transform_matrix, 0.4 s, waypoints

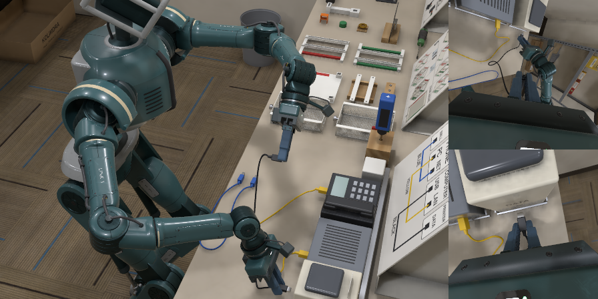R 555 -351 43, 42 0 -91, 0 -100 0, 15. L 504 -148 276, 0 -71 -71, 0 -71 71, 8. Base. Camera 753 -1365 1293, -24 74 -63, 95 31 0
right matrix: 0.906 -0.001 0.423 0.555 -0.002 -1.000 0.002 -0.351 0.423 -0.002 -0.906 0.043; gripper: 0.015
left matrix: 1.000 -0.003 0.001 0.504 -0.001 -0.709 -0.705 -0.148 0.003 0.705 -0.709 0.276; gripper: 0.008
base: 0.000 0.000 0.000

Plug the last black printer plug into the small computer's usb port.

right matrix: 0.905 -0.001 0.425 0.558 -0.001 -1.000 0.001 -0.351 0.425 -0.001 -0.905 0.034; gripper: 0.000
left matrix: 1.000 -0.003 0.000 0.504 -0.002 -0.708 -0.706 -0.148 0.002 0.706 -0.708 0.276; gripper: 0.000
